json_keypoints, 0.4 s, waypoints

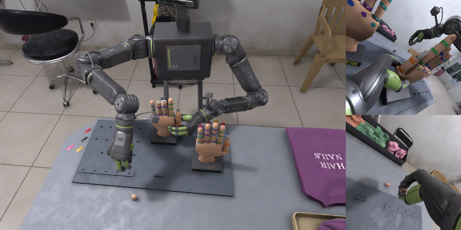R 635 -206 161, 5 -3 -100, 97 -22 5, 8, tips 15 35 124, 23 56 124, 6 61 125, -10 43 56, -22 42 51. L 410 -58 103, -9 -99 -15, -100 9 -1, 22, tips 15 -29 124, 24 -66 125, 6 -66 125, -11 -43 56, -22 -41 51. Base. Camera 1028 -11 871, -66 -4 -75, -2 100 -4
{"right": {"points": [629.5, -202.5, 281.2, 621.6, -202.9, 160.6, 649.1, -209.0, 162.1], "thumb": [15.1, 35.0, 124.0], "index": [23.5, 55.9, 124.1], "middle": [5.9, 60.6, 125.4], "ring": [-9.7, 42.7, 56.0], "little": [-21.8, 41.7, 51.2]}, "left": {"points": [420.8, 59.9, 121.0, 389.4, -56.4, 102.9, 431.2, -60.2, 103.4], "thumb": [14.8, -29.2, 123.8], "index": [24.0, -66.1, 125.2], "middle": [5.9, -66.2, 125.4], "ring": [-10.6, -43.2, 56.0], "little": [-22.3, -41.4, 50.7]}, "base": [0.0, 0.0, 0.000]}

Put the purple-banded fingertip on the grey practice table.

{"right": {"points": [679.7, -224.9, 202.2, 679.2, -225.6, 81.8, 698.4, -230.8, 83.4], "thumb": [14.9, 48.1, 119.9], "index": [22.5, 54.0, 124.2], "middle": [5.9, 49.8, 120.6], "ring": [-9.8, 43.0, 55.8], "little": [-21.4, 41.7, 51.2]}, "left": {"points": [420.4, 59.5, 117.7, 396.3, -57.4, 99.4, 423.1, -59.9, 99.7], "thumb": [14.5, -57.1, 112.8], "index": [21.3, -47.0, 118.2], "middle": [5.3, -52.2, 120.2], "ring": [-10.8, -43.4, 55.9], "little": [-22.0, -41.4, 50.6]}, "base": [0.0, 0.2, 0.000]}
